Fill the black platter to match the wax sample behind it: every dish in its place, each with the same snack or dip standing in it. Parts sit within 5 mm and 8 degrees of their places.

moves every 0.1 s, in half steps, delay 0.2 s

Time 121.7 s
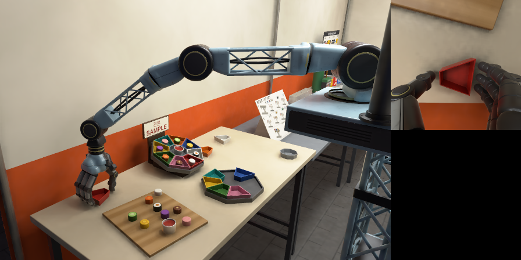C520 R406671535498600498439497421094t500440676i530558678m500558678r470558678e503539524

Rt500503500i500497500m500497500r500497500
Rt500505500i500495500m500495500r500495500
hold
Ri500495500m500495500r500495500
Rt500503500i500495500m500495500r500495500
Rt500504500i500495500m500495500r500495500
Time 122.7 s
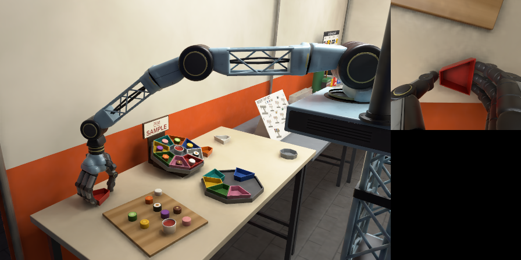C520 R406671535498600498439497421077t500448676i530548678m500548678r470548678e503538524

Rt500499500i500495500m500495500r500495500
Rt500503500i500499500m500499500r500499500
Rt500508499i500498499m500498499r500498499
Rt500514498i500496499m500496499r500496499
Ri500495499m500495499r500495499
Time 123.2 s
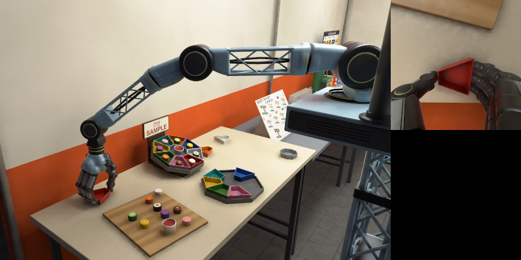C520 R406671535498600498439497421071t500450676i530545678m500545678r470545678e503538524

Rt500513498i500493499m500493499r500493499
hold
Rt500512499
hold
R500494500
R500484500
R500466500
R501448498
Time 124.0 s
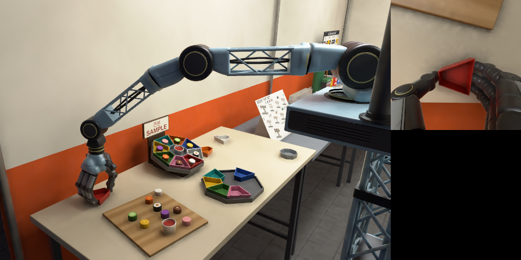C520 R406671535498600498439497421070t500451676i530544678m500545678r470545678e503537524

R511440497500496500500
R527444498500492500500
R549460499501486498500
R573478499501480498500
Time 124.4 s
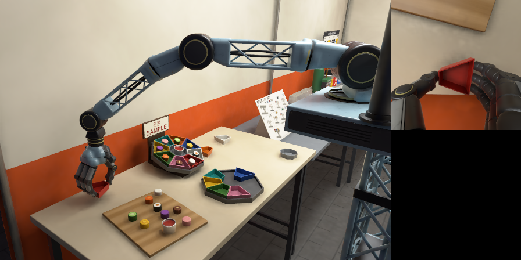C520 R407660534498600498440497420070t500451676i530544678m500545678r470545678e504522524

R588490497500476500500
R594490496498474499500
R593490493499474497500
R589492495499474497500
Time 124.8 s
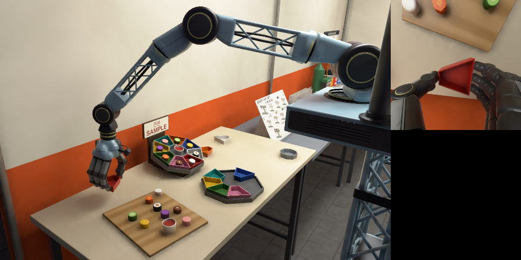C520 R421656534498600498452497413070t500451676i530544678m500544678r470545678e507507527

R586494496499474497500e523446509
R586494496499474497500
R591496496501476498500
R593496497501476498500
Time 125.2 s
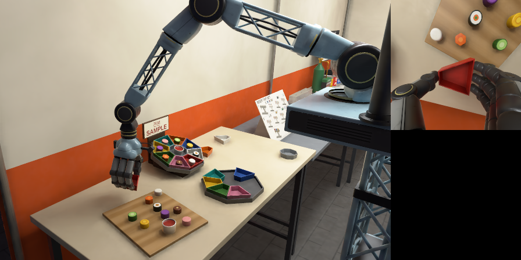C520 R443654533499600497473497404070t500451676i530544678m500544678r470545678e513490530

R594494498499474497500
R591490496498474499500
R590490498498474499500
R590492502499474497500
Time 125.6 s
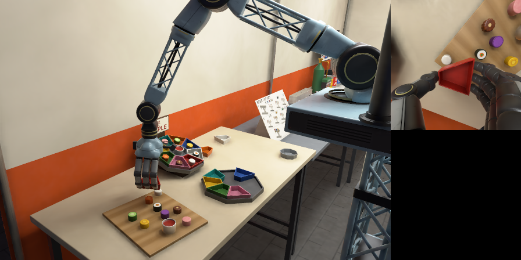C520 R461653532499600498489498401070t500451676i530544678m500544678r470545678e517482533

R589498507501474498500
R592502513501474498500
R592502518499474497500
R593502521498474499500
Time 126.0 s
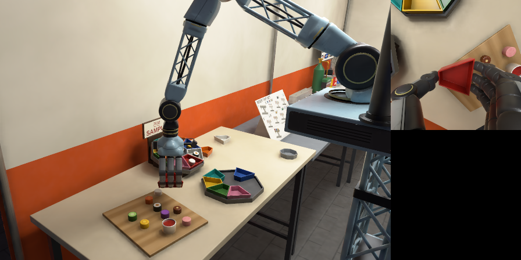C520 R483652532500600498512498401070t500451676i530544678m500544678r470545678e524473537

R590502521500474500500
R587502517501474498500
R587504515499474497500
R590504517499476497500
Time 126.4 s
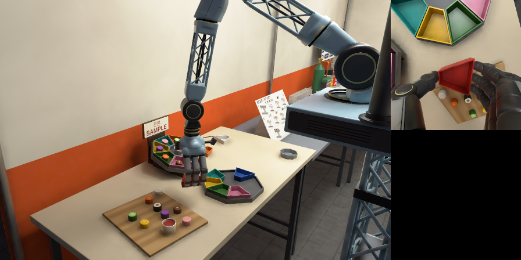C520 R503652537500600498532498405070t500451676i530544678m500544678r470545678e527470540

R592502518501476498500
R591500512500474500500
R588500513500472500500
R586500519501474498500
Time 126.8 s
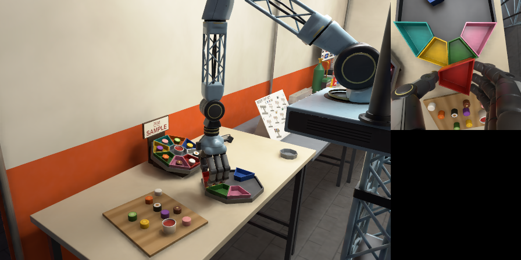C520 R523653540501600498550497413070t500451676i530544678m500544678r470545678e528468540

R588500520501474498500e489508487
R587500517501474498500
R586502516501474498500
R581508513501476498500
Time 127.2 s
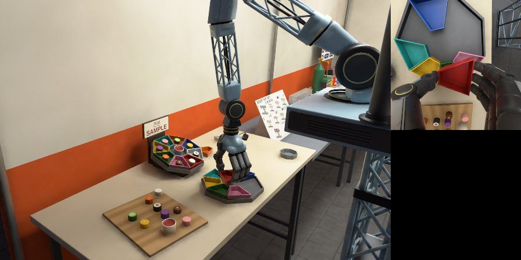C520 R542653544502600498566497425070t500451676i530544678m500544678r470545678e525470537

R564520510500482500500
R540538510500488500500
R521542508501494498500
R509534505
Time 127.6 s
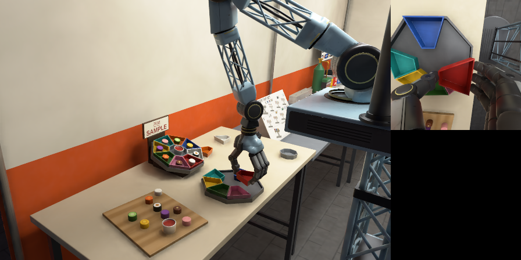C520 R558656547502600498578497437070t500451676i530544678m500544678r470545678e518481533

R503518502
R500506500
hold
R500500500
